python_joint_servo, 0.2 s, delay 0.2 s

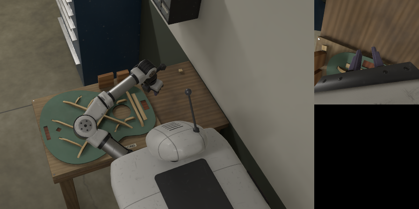R joints -46 109 70 111 69 84 -15, 678 -162 52, 16 -25 -95, -84 -55 0, 29. Torso joints 455. Base. Camera -342 364 1404, 54 -30 -78, -40 -91 7
arm.servo_j([-0.795, 1.901, 1.219, 1.938, 1.203, 1.461, -0.254])
arm.gripper.move(0.029)
torso.move(0.455)
base.move(0.000, 0.000, 0.000)

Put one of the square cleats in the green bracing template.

arm.servo_j([-0.540, 1.904, 1.286, 1.765, 1.358, 1.508, -0.585])
torso.move(0.453)
